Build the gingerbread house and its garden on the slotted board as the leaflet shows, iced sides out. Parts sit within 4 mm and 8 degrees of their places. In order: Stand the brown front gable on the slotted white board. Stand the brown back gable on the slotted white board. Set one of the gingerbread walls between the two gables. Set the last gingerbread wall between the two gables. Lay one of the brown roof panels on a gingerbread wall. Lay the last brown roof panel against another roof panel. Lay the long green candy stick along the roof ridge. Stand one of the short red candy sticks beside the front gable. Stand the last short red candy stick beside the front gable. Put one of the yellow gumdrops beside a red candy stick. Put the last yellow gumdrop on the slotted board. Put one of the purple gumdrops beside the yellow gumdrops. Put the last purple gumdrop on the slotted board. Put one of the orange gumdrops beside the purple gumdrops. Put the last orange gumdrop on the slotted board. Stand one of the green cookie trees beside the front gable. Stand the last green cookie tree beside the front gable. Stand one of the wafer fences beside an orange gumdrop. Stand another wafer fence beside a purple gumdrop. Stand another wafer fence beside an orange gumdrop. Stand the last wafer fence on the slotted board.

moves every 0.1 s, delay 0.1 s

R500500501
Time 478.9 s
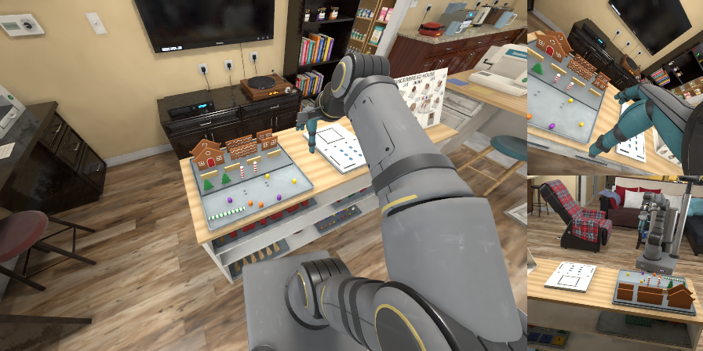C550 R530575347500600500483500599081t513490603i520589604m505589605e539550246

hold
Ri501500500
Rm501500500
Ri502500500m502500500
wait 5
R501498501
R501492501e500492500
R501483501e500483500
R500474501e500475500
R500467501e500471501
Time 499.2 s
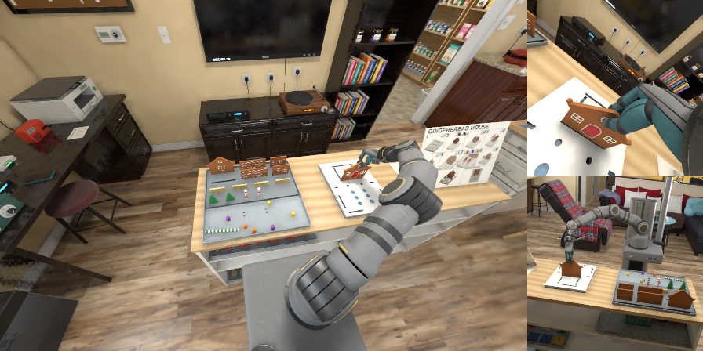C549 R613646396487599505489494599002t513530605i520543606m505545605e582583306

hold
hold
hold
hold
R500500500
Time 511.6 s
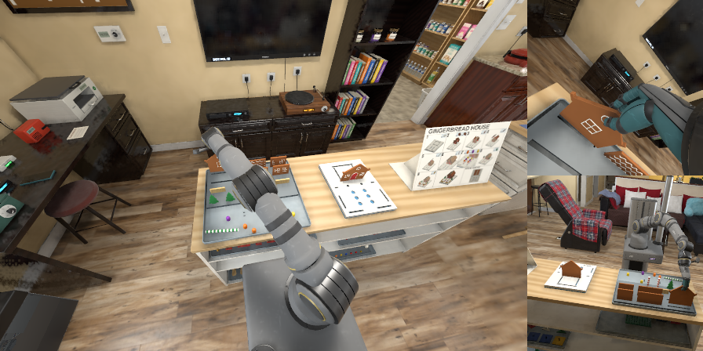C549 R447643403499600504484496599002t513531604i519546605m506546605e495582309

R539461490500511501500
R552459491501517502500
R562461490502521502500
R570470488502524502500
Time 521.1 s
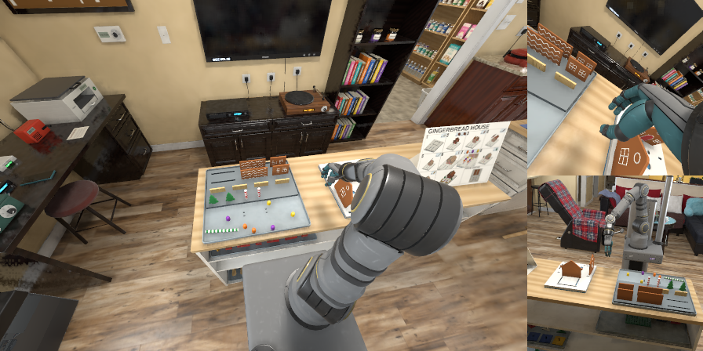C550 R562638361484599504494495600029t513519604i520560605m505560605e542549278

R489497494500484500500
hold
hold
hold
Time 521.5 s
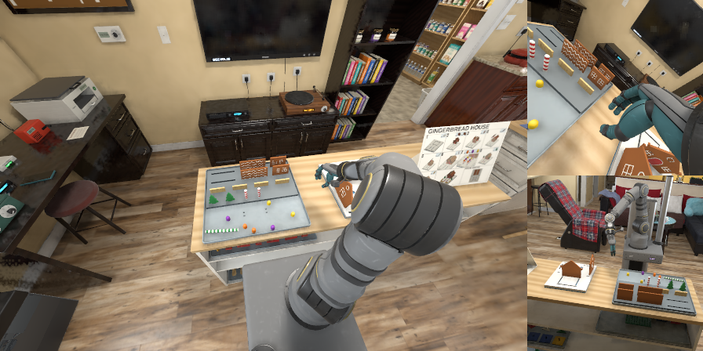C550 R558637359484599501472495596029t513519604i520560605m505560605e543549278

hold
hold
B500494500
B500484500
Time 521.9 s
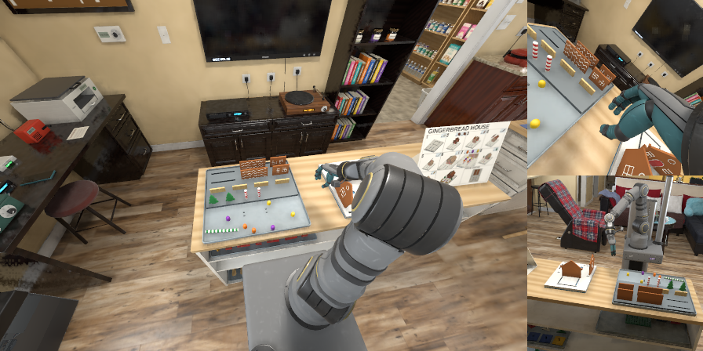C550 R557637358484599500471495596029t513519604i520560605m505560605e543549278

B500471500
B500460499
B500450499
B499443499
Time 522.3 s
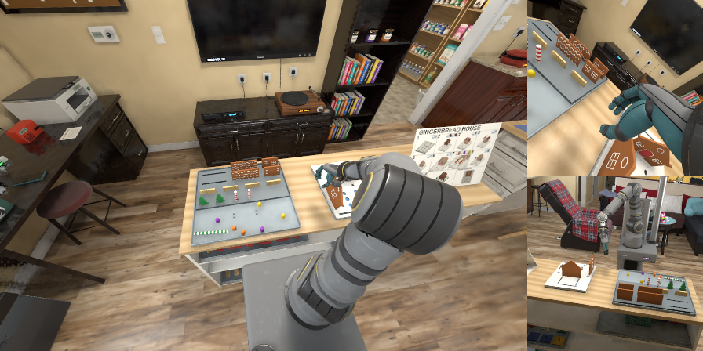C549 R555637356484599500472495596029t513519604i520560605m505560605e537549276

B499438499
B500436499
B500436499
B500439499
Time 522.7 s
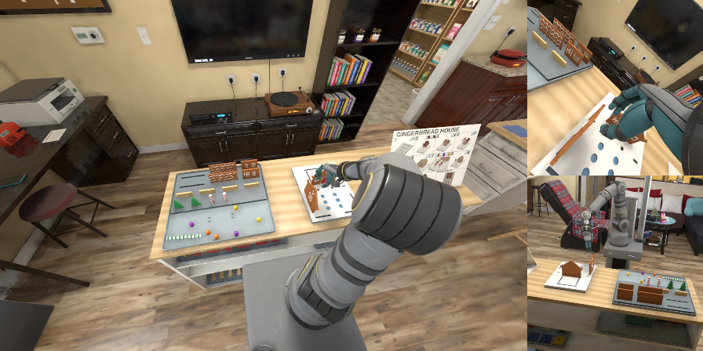C549 R560636358484599500472495596029t513519604i520560605m505560605e540548277

B500445499
B500453499
B499463499
B499474500
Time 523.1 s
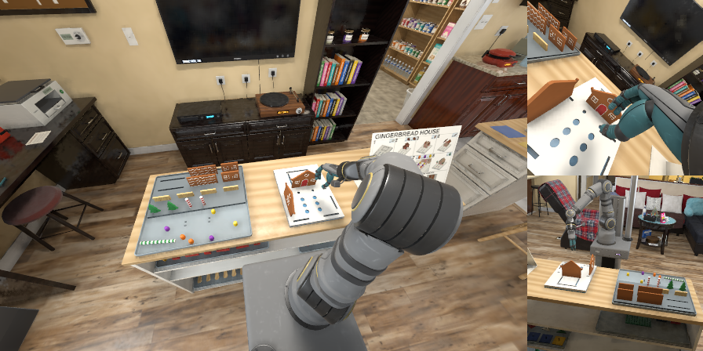C549 R557636359484599500471495596029t513519604i520560605m505560605e539548278

B500487500
hold
R497500501
hold
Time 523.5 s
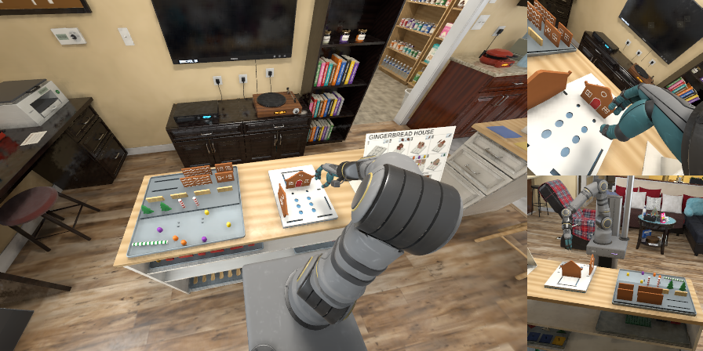C549 R556636358484599500470495595029t513519604i520560605m505560605e541549278

hold
R497500500500495500500
R492500499500489499500
R486500498500479499500
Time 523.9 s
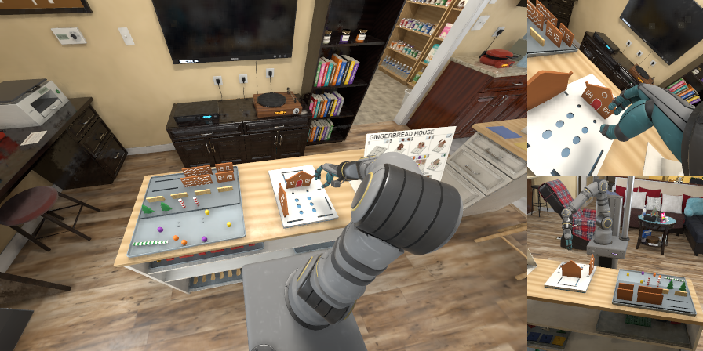C549 R556636358484599500468495595029t513519604i520560605m505560605e542549278

R481500497500471499500
R477500496501464498500
R474500495501458498500
R472500495501455498500
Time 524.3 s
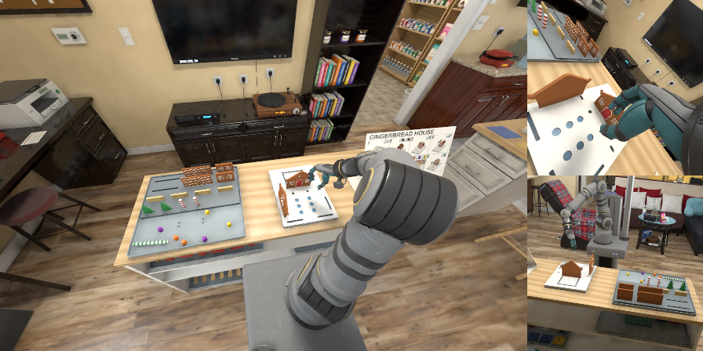C549 R550636357487599496440495580029t513519604i520560605m505560605e544549281

R472501494501454499500
R471501494501454499500
R470501494501454500500
R468501494502455500500
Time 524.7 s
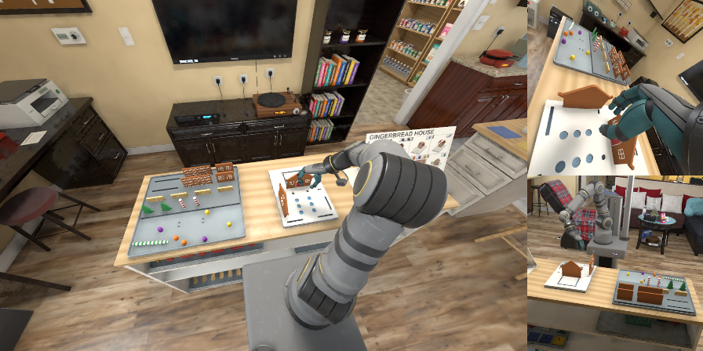C549 R541637354492599492409496541029t513519604i520560605m505560605e546551287

R466501493502456500500
R465502493502461500500
R465502492501467500500
R467503493501478500500
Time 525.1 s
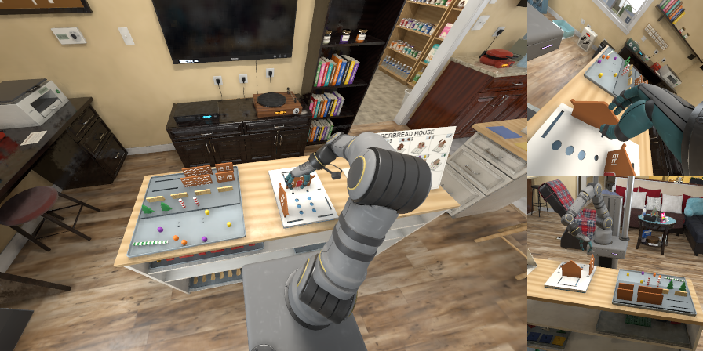C549 R530637352496600491400496495029t513519604i520560605m505560605e547554293

R471503493
R480502495
hold
hold
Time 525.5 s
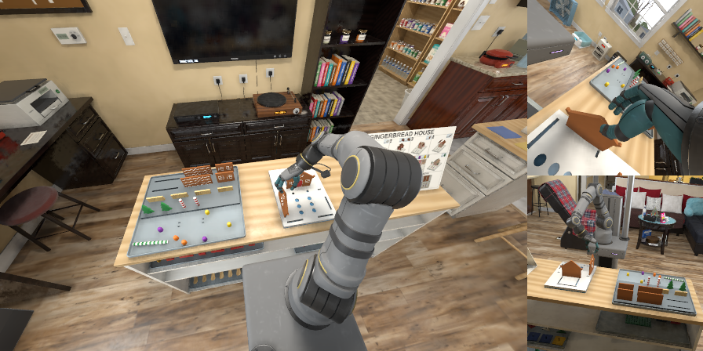C549 R522638350498600491402496481029t513519604i520560605m505560605e545554294

hold
hold
hold
R500507500
R500514500
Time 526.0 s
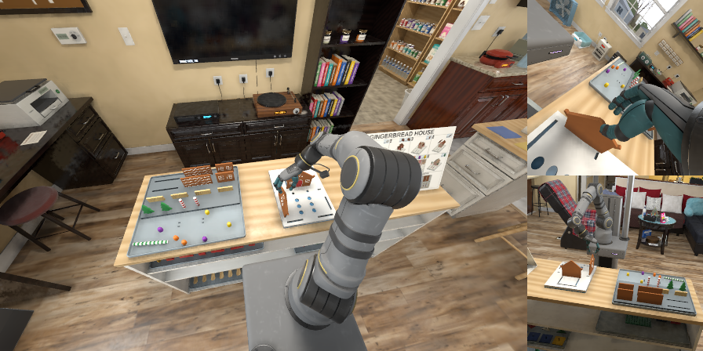C549 R521638350498600491402496481029t513519604i520560605m505560605e545554294

R500521500499500500500
R500524501t500502501i500497500m500498500
R500523501t500504500i500495500m500495500
R500520501t500504500i500495500
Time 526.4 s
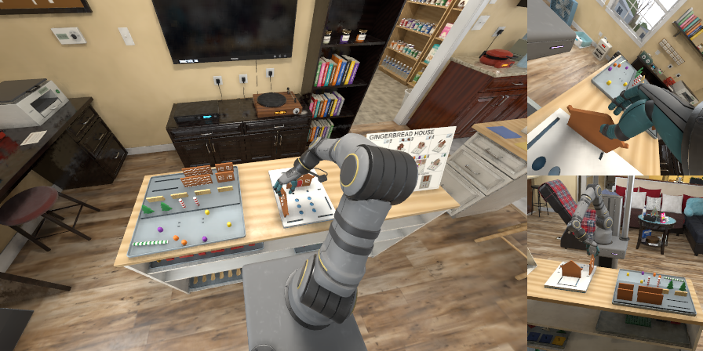C549 R521645350498600490402496481027t513519604i520558605m505559605e546556297

R500513500t500505500i500495500m500495500
Ri500495500m500495500
R501503500t500503500i500495500m500495500
Rt500504500i500495500m500495500
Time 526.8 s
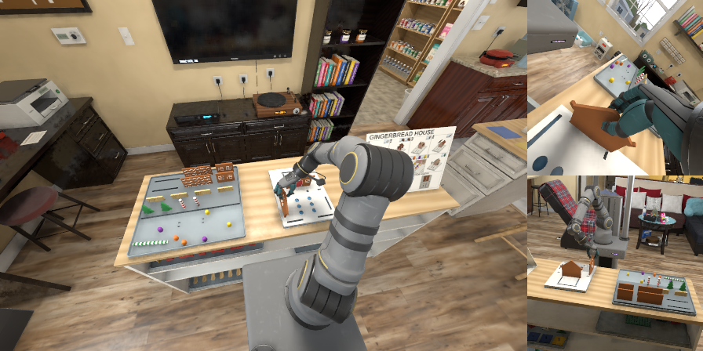C549 R521649350498599490402496481015t513524604i520552605m505552605e547557299

Rt499504500i500495500m500495500
Rt499504500i500494500m500495500
R500497500t500504500i500494500m500495500
R500494500t500505500i500495500m500495500
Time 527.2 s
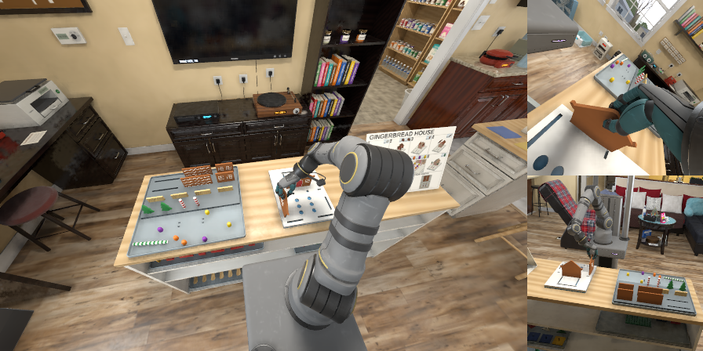C549 R521649350498600490402496481006t513528605i520546606m505546605e547557300

R500490500t500504499i500498499m500499499
R500486500t501509496i499496497m500497497
R500482501t502515494i498494497m500495496
R500481501
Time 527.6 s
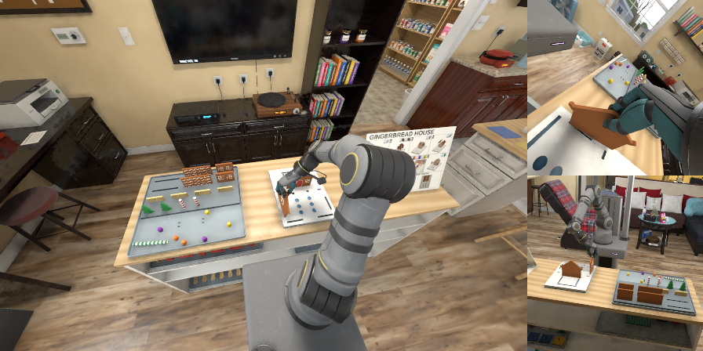C549 R521646350498600490402496481003t512529604i520544606m505545605e546557298

R500485501i498493497m499494497
hold
hold
hold
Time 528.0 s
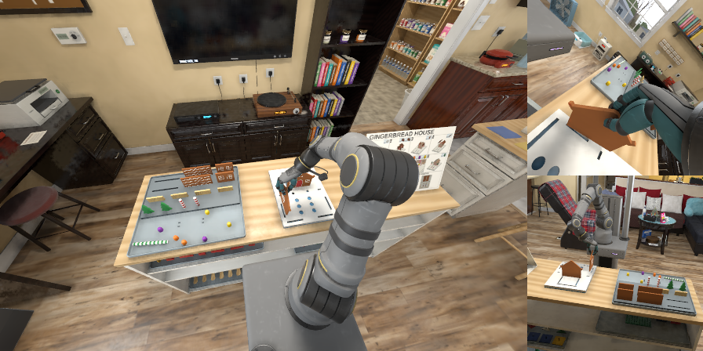C549 R521642350498600491402496481002t512530604i520544605m505545605e545555296

R501499500
hold
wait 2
R498492506500501501500
R496484513499503501500
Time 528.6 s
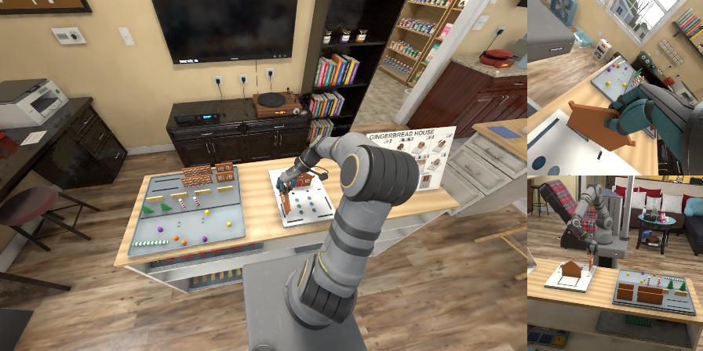C549 R521641350498600490402496481002t512530604i520544605m505545605e545555296

R494473522498509501500
R494467529497517501500
R497465535496526502500
R502467539495533503500
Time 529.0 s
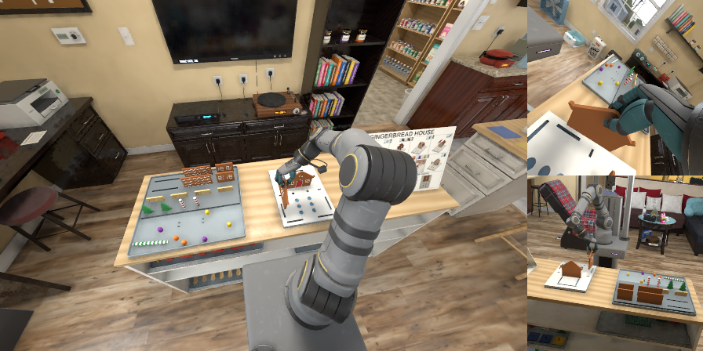C549 R520635355496599489401495489002t512530604i520544605m505545605e545555297

R508474541494537504500
R512482541494540505500
R515489540495542505500
R517494539496543506500
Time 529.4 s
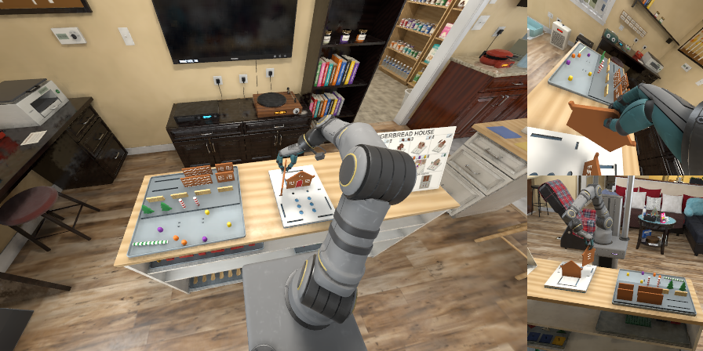C549 R521626368488598486404492527002t512530604i520544605m505545605e546556297

R518500538496543507500
R519506537497542507500
R521513536498542507500
R522519536499542507500
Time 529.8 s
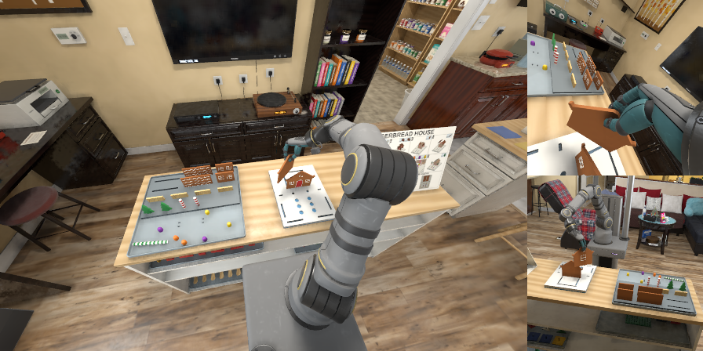C549 R525625380475596489427489568002t512530604i520544605m505545605e546556297

R524525535499541507500
R525529536500538506500
R526532534500532505500
R525533533501526504500
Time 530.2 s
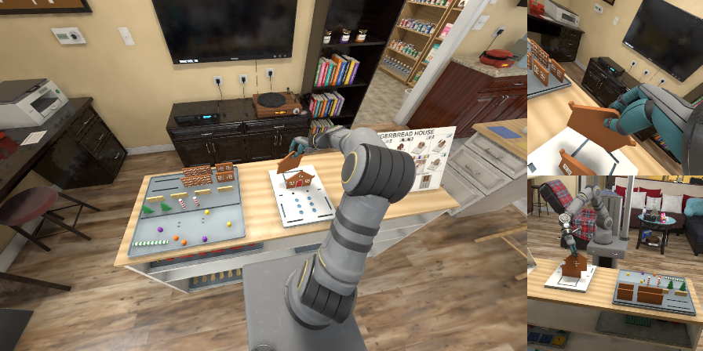C549 R532632392465594501464486592002t512530604i520544605m505545605e548558300

R522529528501517502500
R517524523
R511516515
hold
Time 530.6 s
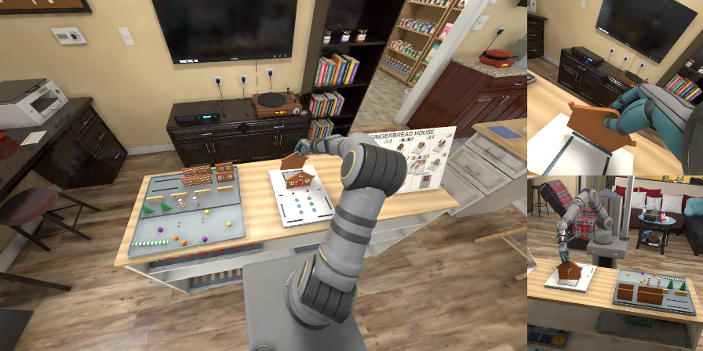C549 R539641402463592509486485598002t512530604i520544605m505545605e551563306

hold
hold
hold
R501502501501501501500
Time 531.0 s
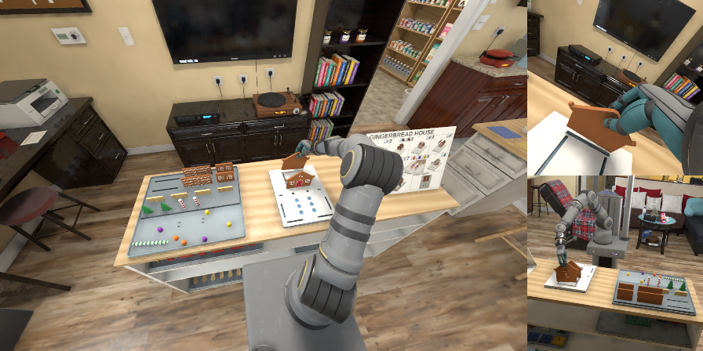C549 R540643404463593510487484598002t512530604i520544605m505545605e552565308

R501504501
R501506501501501501500
R501507500501501501500
R501509500
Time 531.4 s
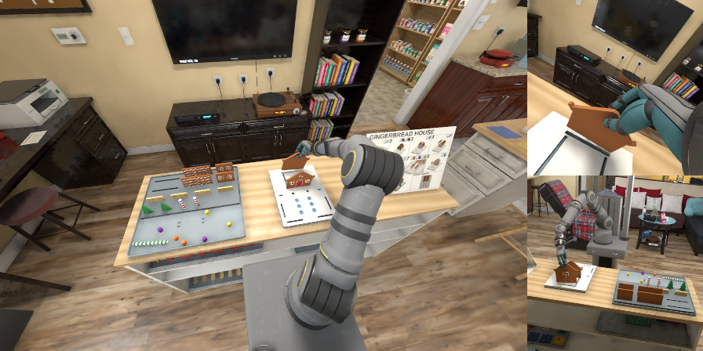C549 R540644404463592511488483598002t512530604i520544605m505545605e552565308

R500509500
R499508499
R497505497
R496503496
